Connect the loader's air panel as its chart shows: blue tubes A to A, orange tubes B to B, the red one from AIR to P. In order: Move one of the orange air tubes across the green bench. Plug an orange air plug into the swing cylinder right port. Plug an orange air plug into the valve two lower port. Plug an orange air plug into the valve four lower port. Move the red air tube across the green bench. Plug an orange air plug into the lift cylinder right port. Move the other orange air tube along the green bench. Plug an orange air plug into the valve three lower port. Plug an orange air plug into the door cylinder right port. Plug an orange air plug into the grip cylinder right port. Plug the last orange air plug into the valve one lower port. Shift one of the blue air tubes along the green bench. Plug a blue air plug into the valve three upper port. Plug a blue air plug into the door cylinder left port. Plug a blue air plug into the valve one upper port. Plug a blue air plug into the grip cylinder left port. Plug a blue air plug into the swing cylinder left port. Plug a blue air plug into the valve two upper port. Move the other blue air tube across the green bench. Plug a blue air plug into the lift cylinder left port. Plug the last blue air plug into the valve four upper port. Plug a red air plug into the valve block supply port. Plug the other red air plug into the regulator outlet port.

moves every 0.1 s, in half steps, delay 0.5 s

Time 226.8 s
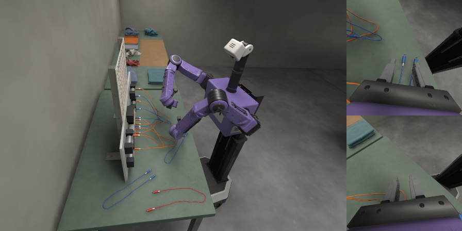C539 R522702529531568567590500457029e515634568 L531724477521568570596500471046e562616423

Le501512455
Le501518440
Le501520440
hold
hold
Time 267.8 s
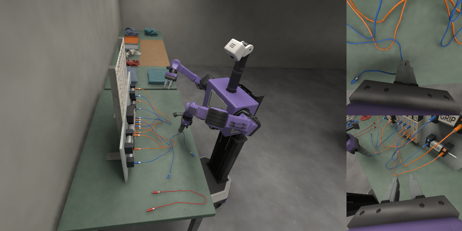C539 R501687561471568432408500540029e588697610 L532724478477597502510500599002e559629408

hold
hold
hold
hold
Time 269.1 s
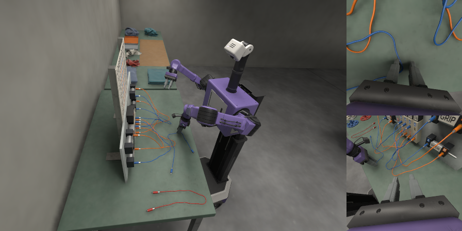C539 R501687561471567432408500540029e588697609 L531734487477597503513500599028e553635418

L501442472500486504500
L495460459501478509500
L494474452501476513500
L491486449500476515500
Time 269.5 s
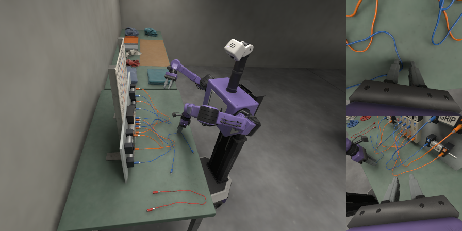C539 R501687561471567432408500540029e588697610 L532729487477597503513500599028e555631416

L491494449499478517500
L490496442499474519500e522476483
L490496431498470521500e524476484
L487498408495460522500e527472481
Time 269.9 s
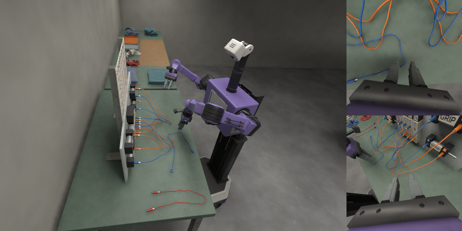C539 R501687561471567432408500540029e588697609 L532720483474596502505500600028e560625412

L485500381494450526500e531470483
L482502358491438527518e532470481
L478502339488428523500e531474483
L477502332487420521500e524478489
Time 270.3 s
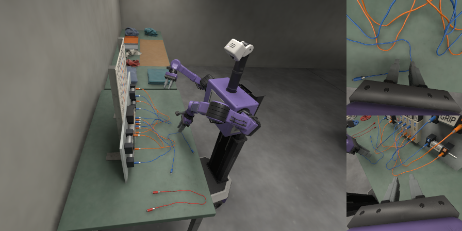C539 R501687561471567432408500540029e588697610 L530719474464593497491499600028e563620409

L476502334486416518500e515482500
L476500349485416515500e503488514
L480496372484420513500e493492527
L485494401485428511500e485496535
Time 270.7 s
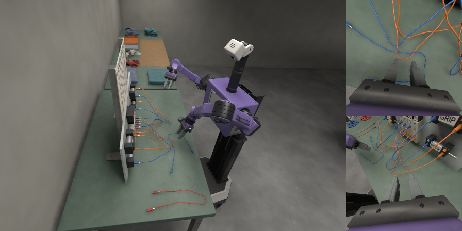C539 R501687561471567432408500540029e588697610 L528719455455587483463499593046e569616405

L488494430485442509500e482500538
L491494455487454505500
L492494477488464504500
L494494489490472502500
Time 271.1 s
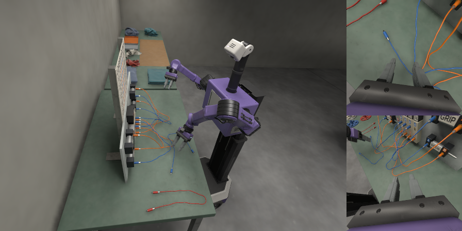C539 R501687561471567432408500540029e588697610 L524720430460581457425499567046e570613405

L496496488490476502500
L495504476490474502500
L494512458488470502500
L491524455488472502500
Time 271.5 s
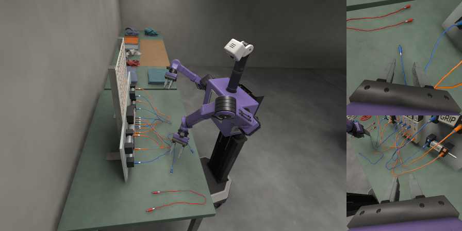C539 R501687561471567432408500540029e588697610 L522719419474575440408499539046e568613411

L494534463493478501500e473534508
L497532477496486500500e477530503
hold
L500508496
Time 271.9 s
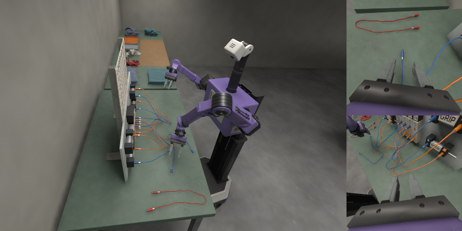C539 R501687561471567432408500540029e588697610 L521719416483571432403500525046e565615417

hold
hold
hold
R501502483501496498500 L498510488500502500482
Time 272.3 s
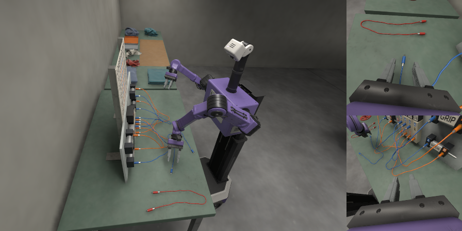C539 R501687561471567432408500540029e588697609 L520724411491568428401500512046e561620418

R503502462503490499500 L497520477500506500500
R499502430508484497500 L495534465500508500500
R494500400512478496500 L494540463500508500500
R490500368515472495500 L495542470500506500500
R491500346517466496500 L498536480
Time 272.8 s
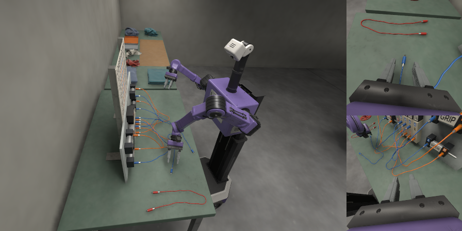C539 R501687561471567432408500540029e588697610 L520724411491568427401500512046e561620418

R497500332519464497500e363374527 L500524489
R509504328518464499500e363330516 L502512496499502502472
R525512331513466499500
R539520334509466499500 L503502499
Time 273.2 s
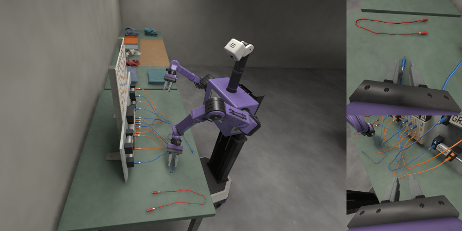C539 R500687549478571433405500531029e578693613 L519730405489568427401500516028e559624415

R554528340503468499500
R565536345498470499517e400348417 L501500498
R577546352494472500500 L501486498e507492488
R588554357490472498500 L500466500
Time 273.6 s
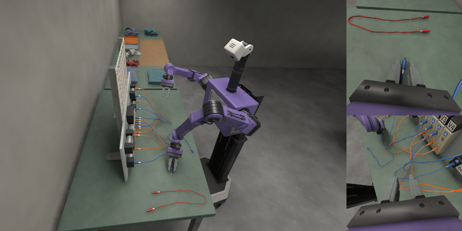C539 R500688521493578438401500511029e555668616 L518733404487568427401500517011e558625415

R599558366486472498500 L493438501502508501500
R604560377484474498500 L485418500500518500500
R603560389482478497500 L468406499500534500500e556442465
R597556402484480496500 L452404500500550500500e563448448
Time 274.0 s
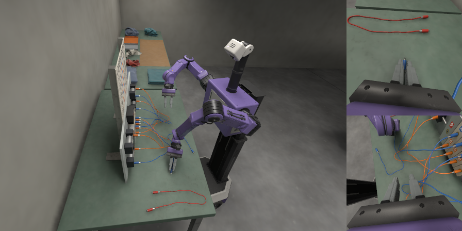C539 R509693495505581441400500492029e538640604 L519733404487567427402500517011e559625415

R582548424484484496500 L435402499500566500500e574456427
R567538444486488496500 L425400499500578500500e585466412
R558536466486494496500 L418398498500586500500e594480400
R554536479486498496500 L417396502499590502500e599496398
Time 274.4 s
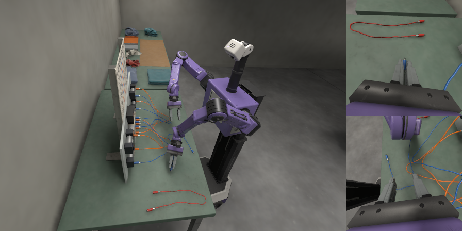C539 R524703473515577438403500477046e524632586 L517723403483568429403499523011e565617411

R548534479489496495500 L419398501499588502500e595508403
R538530471493494497500 L424404501499584502500e586520414
R533536453496490498500 L425414499499576502500e565526432
R529544441498486499500 L421424497499568502500e542528451
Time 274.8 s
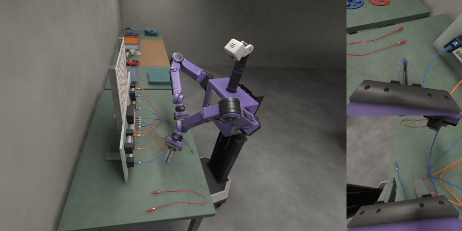C539 R537710460522572434405500469046e517631571 L507707403459569440418500557011e578611398

R523548445500488500500 L416442493501556503500
R514546460500492500500 L412462492501544503500
R507532479500496500500 L421484493501528503500
L437500495501516503500
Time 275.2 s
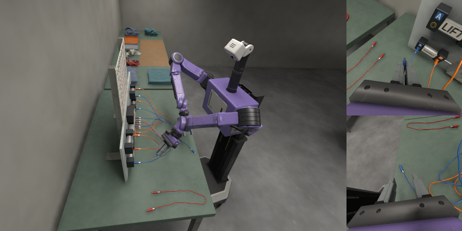C539 R544716456525568431406500467046e517625557 L494691402436569466454500589011e592613384

L462504497
L481504499500502500500
hold
hold
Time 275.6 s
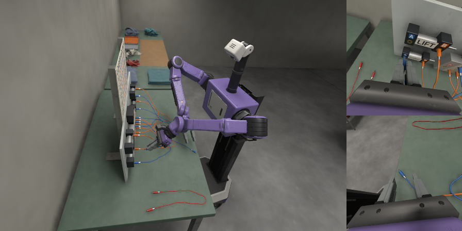C539 R548724448529568433408500461046e516626542 L480682401428568487483500599011e591617381

hold
L488502497
L477502497
L472502495
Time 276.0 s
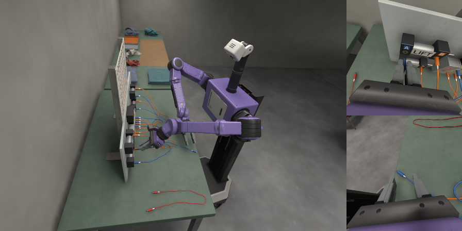C539 R549725447530568433408500460046e516626541 L474683400427568491488500599011e588618381

L474500495
L476500496
R500500500 L476500496
L474500495
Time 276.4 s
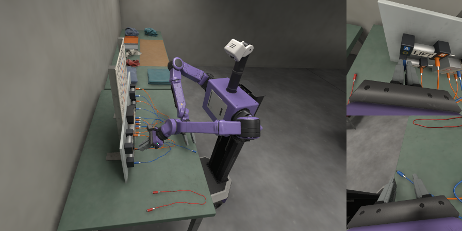C539 R549725447529568432408500460046e516626541 L472683400427568491488500599011e587618382

L472500495
L474500495
hold
L493502497
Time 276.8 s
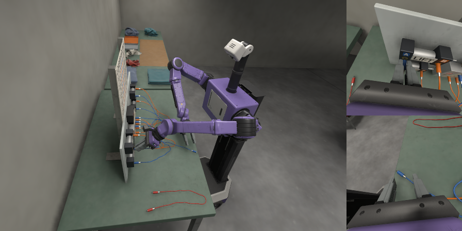C539 R549725447529568433408500460046e516626541 L468683399428568491488500599011e583620383

L501502498e508502490
L503502499e510500491
hold
hold
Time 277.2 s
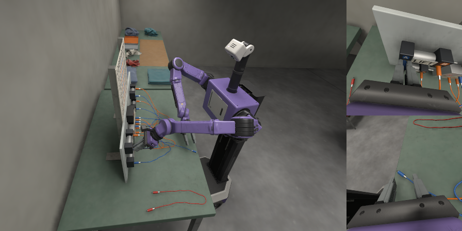C539 R549725447529568432408500460046e515627541 L467683399428569491488500599011e582620384

hold
hold
R507502494500490500485 L500502500500500500518
R512506488500478500500e446650582 L502500501
